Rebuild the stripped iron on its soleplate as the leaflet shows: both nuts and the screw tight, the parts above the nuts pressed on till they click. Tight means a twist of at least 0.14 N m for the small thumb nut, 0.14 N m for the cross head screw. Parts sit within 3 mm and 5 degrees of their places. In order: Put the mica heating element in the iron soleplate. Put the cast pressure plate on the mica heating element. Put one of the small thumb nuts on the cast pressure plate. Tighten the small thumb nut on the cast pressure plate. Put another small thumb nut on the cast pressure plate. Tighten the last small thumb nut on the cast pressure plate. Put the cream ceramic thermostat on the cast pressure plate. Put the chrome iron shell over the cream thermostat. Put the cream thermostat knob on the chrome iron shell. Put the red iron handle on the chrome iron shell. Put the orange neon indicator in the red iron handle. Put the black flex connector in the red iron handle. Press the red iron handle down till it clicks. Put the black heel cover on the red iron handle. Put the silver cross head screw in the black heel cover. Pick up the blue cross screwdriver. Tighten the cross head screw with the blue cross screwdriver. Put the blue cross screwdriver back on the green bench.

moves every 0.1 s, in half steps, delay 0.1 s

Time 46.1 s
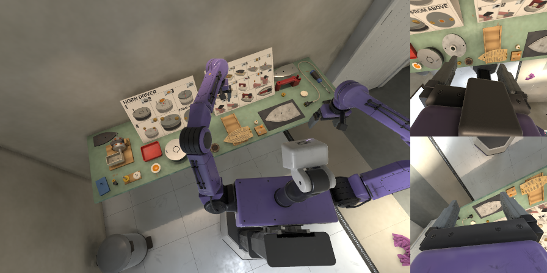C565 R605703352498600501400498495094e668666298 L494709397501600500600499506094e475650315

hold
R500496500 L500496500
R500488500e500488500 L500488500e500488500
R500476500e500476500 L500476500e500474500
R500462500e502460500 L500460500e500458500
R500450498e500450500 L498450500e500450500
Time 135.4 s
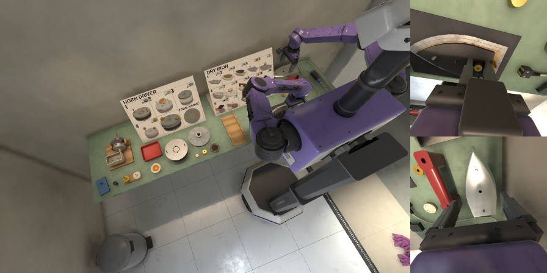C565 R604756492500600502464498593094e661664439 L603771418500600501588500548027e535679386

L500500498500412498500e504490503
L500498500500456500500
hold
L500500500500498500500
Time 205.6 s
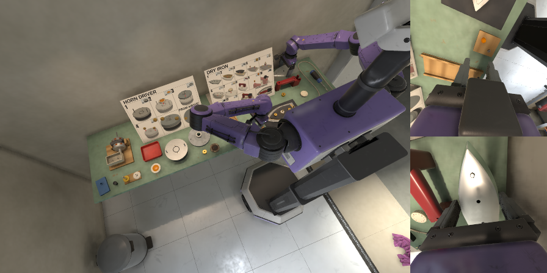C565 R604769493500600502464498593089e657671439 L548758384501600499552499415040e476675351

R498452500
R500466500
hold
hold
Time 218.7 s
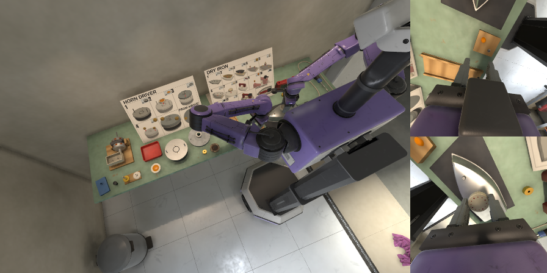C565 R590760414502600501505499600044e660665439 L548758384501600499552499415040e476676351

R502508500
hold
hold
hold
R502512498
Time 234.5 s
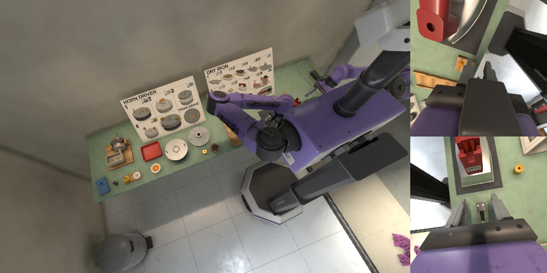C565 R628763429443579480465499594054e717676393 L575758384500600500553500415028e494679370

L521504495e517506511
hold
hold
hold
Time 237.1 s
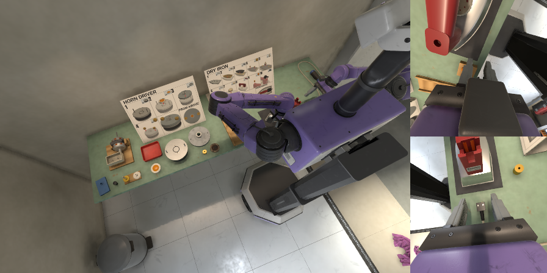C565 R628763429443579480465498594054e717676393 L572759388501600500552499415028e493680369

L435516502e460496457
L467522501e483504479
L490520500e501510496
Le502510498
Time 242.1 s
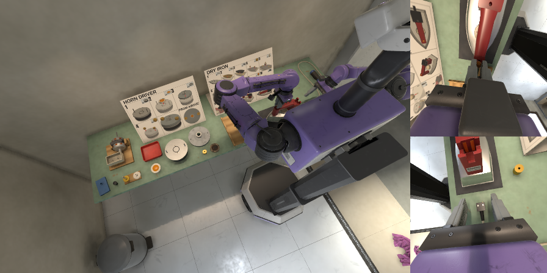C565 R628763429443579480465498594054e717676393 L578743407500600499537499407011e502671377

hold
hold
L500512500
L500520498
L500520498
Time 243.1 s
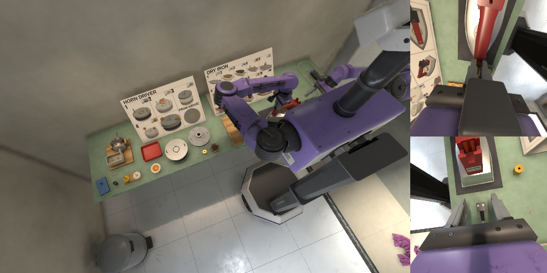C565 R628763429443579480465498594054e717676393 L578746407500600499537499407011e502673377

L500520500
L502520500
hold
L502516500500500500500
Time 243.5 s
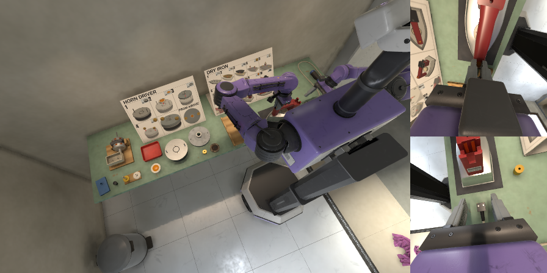C565 R628762428443579480465498594054e717676393 L578747407500600499537499407011e502673377

hold
hold
hold
L500508500e500512498
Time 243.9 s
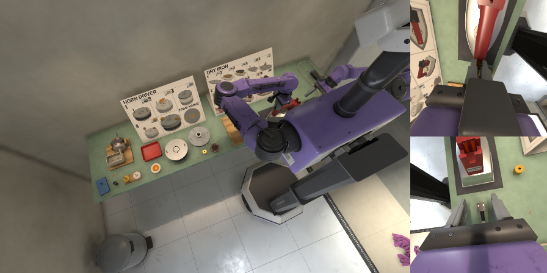C565 R628762428443579480465498594054e717676393 L578747407500600500537500407011e502673377

L500500500
L498498500
hold
hold
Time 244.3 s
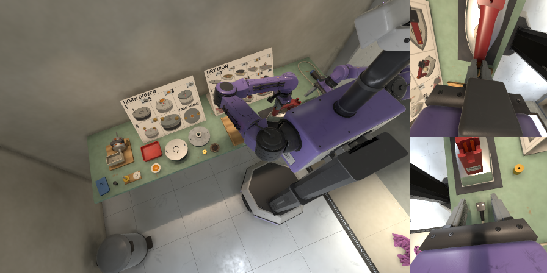C565 R628763429443579480465499594054e717676393 L578747407501600499537499407011e502674377

hold
hold
R500500500 L500498500500500500517
hold
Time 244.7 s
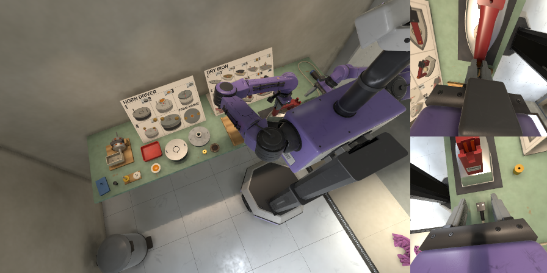C565 R628762429443579480465499594054e717676393 L578747407501600499537499407011e501674377

hold
hold
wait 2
R500500500500500500488 L495482495500486500500
R500502500 L488468488500468500500
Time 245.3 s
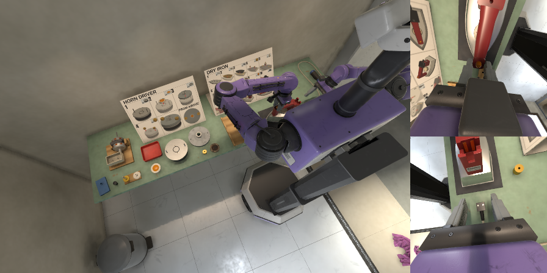C565 R628763429443579480465498594054e717676393 L578747407501600499537499407028e501674377

R498516500 L470474471500434500500e466464483
R498530500 L452496454500404500500e456472471
R500540500e481480546 L440514442498382500500e445478461
R502538500e488504523 L434518439498374500500e444478457
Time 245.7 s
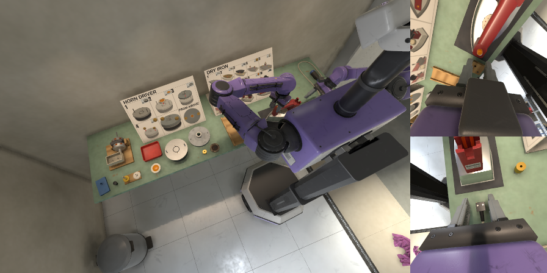C565 R628766429443579479464499593042e716675396 L573743402501600500573500431028e497668374

R502532502e496528497 L435520437498372500500e444480455
R500522500500500500500 L437520436500374502500e444482453
L439520434500374502500e447486449
R500504498 L439520438498374500500e450492444
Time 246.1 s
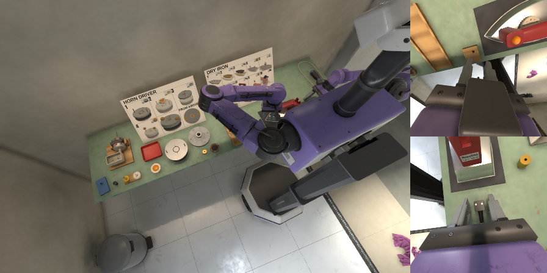C565 R628771429443579479464499593042e714677398 L561747391501600501600499502028e487665366

L444528445498376500500e457498449
L452536454498382500500e467508454
L468550469500410500500e484520475
L483558481500444500500e494536487
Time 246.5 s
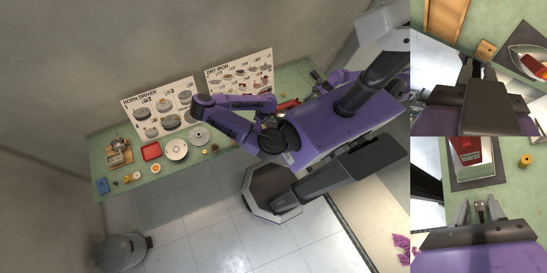C565 R628771429443579479464499593042e714678397 L551752381501600501572499570028e479664357

L493554493500474500500
L499542496
L500522500
L500510498
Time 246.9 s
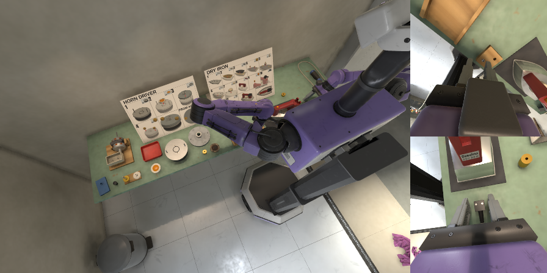C565 R628771429443579479465499593042e714678397 L549761380500600501558499581028e478670355

hold
hold
hold
R498500500500500500460
R498500500500500500460
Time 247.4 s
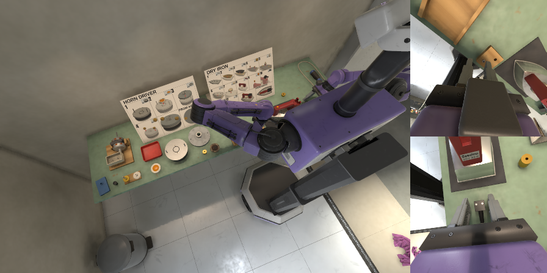C565 R628771429443579479464499593042e714678397 L549762379501600501558499581028e478670355

R500500500500500500466
hold
hold
hold
R498480500e496460524
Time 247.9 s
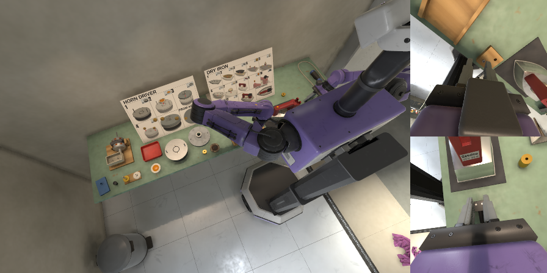C565 R628771429443579479464499593023e714678397 L549762379501600501559499581028e478670355

R496462497e483408558
R498448498e473378569 Le500498502
R502448500e472392550
R503458505e480424527
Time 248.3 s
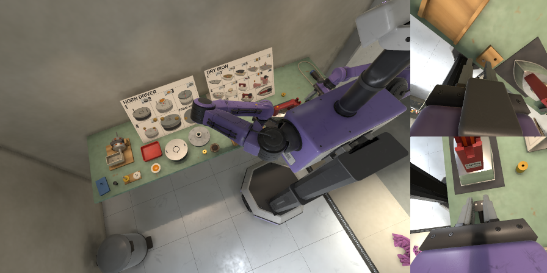C565 R628766428443579479464499593023e712666405 L549762380500600501559499581028e478670356

R502470500e486454514
R502486498
hold
hold
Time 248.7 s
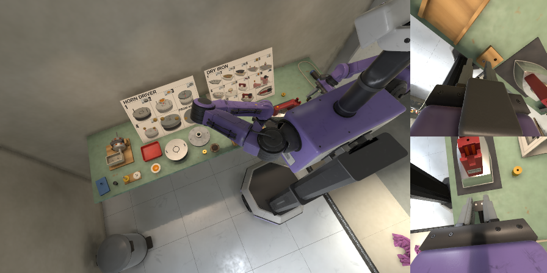C565 R628760429443579480465499594023e709655408 L549762379501600501559499581028e478670356

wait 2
L500500500
R500486500
R498464500e485452508
R486436498e477426507
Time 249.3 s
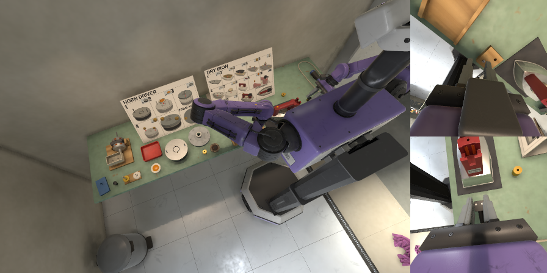C565 R628760429443579479465499594023e709654408 L549762380501600501559499581028e478670356

R466420487e473420504
R441418477e471434504
R418432467e469454516
R410448466e468474525
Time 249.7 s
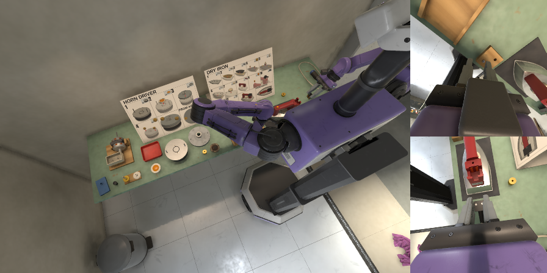C565 R625749428443580480465499594023e705641409 L549762380501600501559499581028e478670356

R414460469e463480531
R429474475
R446496482
R467514489
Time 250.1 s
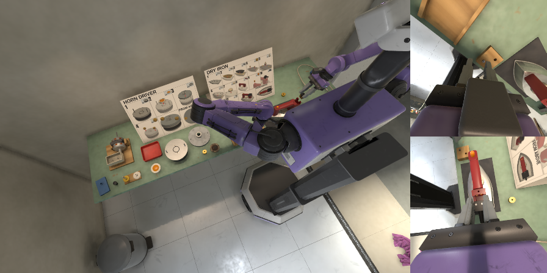C565 R610740422443580479464499593023e697636414 L549762380500600501559499581028e478670356

R484524496
R498520500
R502512500
hold
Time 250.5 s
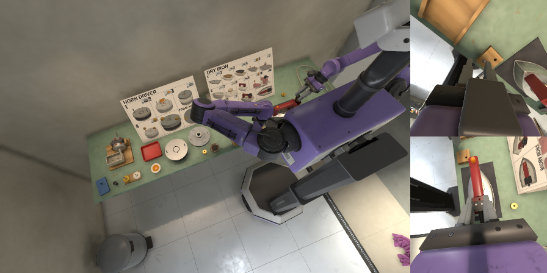C565 R604743420443579479464499593023e694638419 L549762380501600501559499581028e478670356

hold
hold
hold
hold
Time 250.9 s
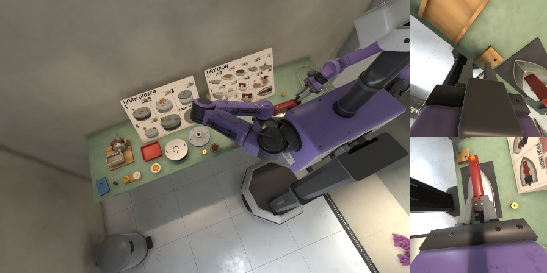C565 R605743420443579479465499593023e694638419 L549762380501600501559499581028e478670356

R500510500500498500500
R500520500
R500520500
hold
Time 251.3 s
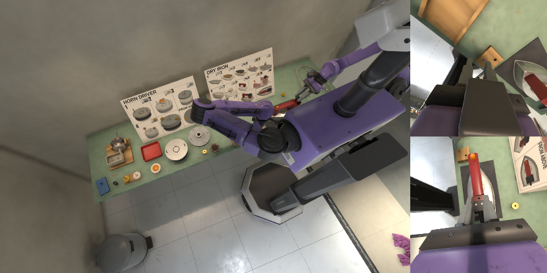C565 R605745420443579479464499593023e694640420 L549762380501600501559499581028e478670356

hold
hold
hold
R500508500
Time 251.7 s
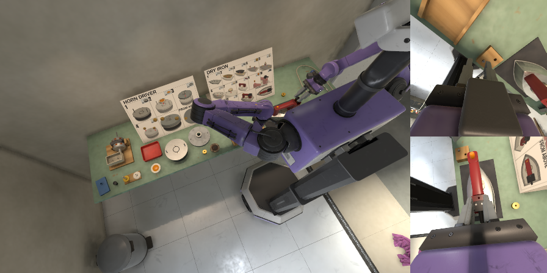C565 R605746420443579479464499593023e693641420 L549762380501600501559499581028e478670356

R500516500
R500524500
R500524500
R500524500
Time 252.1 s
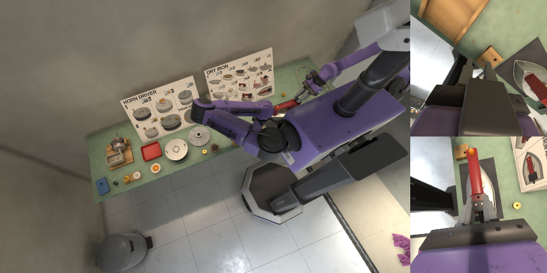C565 R605749420443579479464499593023e693642422 L549762380501600501559499581028e478670356

R500524500
R500516498
hold
R500510500
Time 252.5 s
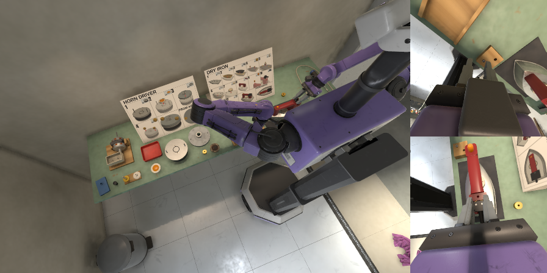C565 R605751420443579479464498593023e693645423 L549762379501600501559499581028e478670356

hold
hold
R500502500
R498496498
R498494498
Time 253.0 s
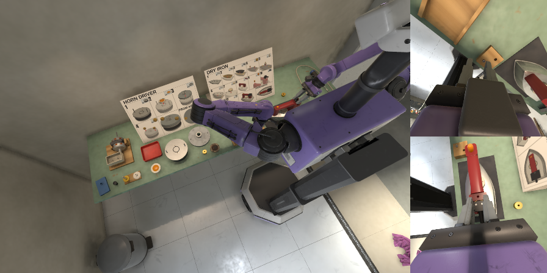C565 R605751420443579479464498593023e693645423 L549762379501600501559499581028e478670356

hold
hold
hold
hold
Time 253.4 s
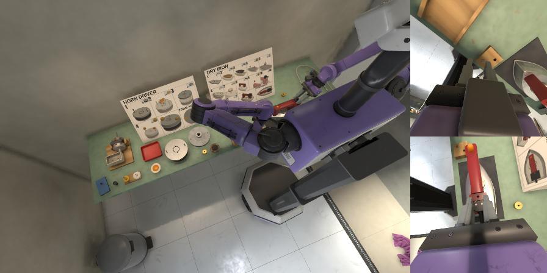C565 R604751419443580479464499593023e692644423 L549762380501600501559499581028e478670356

hold
hold
R500502500
hold
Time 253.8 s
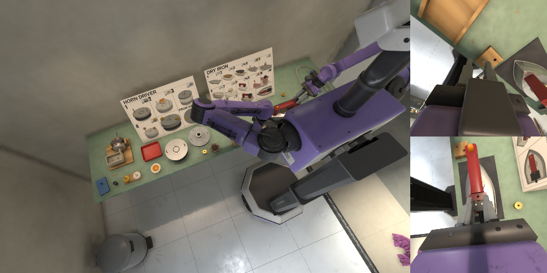C565 R604751419443580479464499593023e692644423 L549762380501600501559499581028e478670356

R500502500
hold
hold
R500500500500500500515
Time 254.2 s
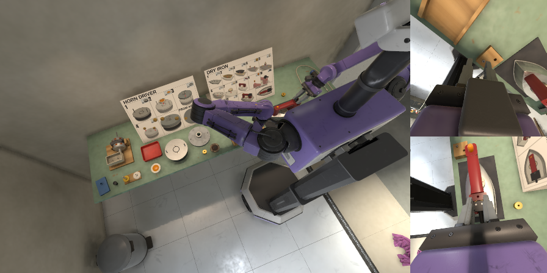C565 R604751419443579479464499593023e692644423 L549762380501600501559499581028e478670356

R500500500500500500513
hold
hold
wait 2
R496480497503500492519
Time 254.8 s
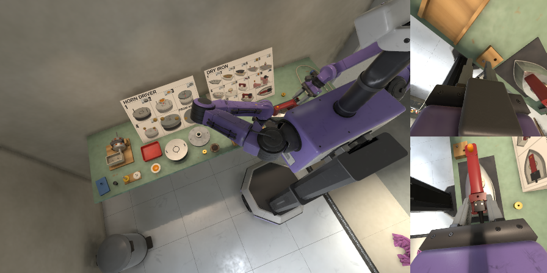C565 R604751420443579479464499593036e692645423 L549762380501600501559499581028e478670356

R490464497507500483500
R481466495513500468500
R469484489517500458500
R462498484517500452500
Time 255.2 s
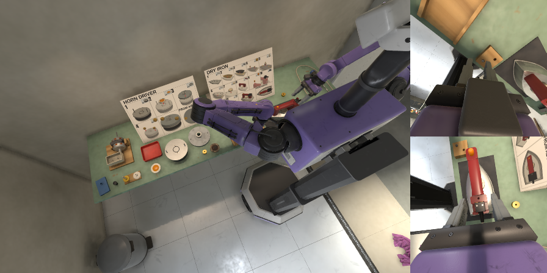C565 R604747419448583481464499593055e682633424 L550762380500600501559499581028e478670356

R458504481518500450500 L498500500500500500500
R458504483521500444500e254430418
R458504483523500445500e287460400
R468506485519500454500
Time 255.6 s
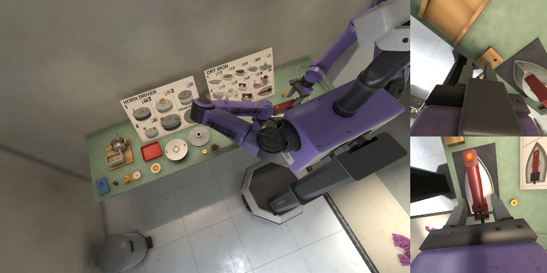C565 R596747417478597492463499593055e638614418 L549762380500600500559499581028e479670356

R479510489512500472500 L500500500
R492508497506500487500
hold
hold
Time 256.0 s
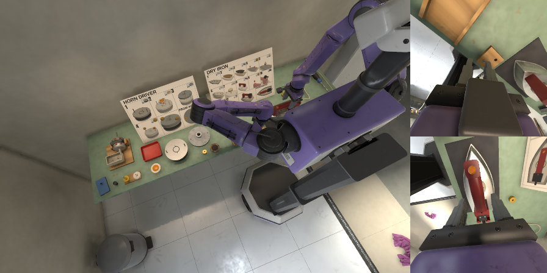C565 R592748414500600502463498593055e617612407 L549762379500600501559499581028e479670356

hold
hold
hold
R502514500
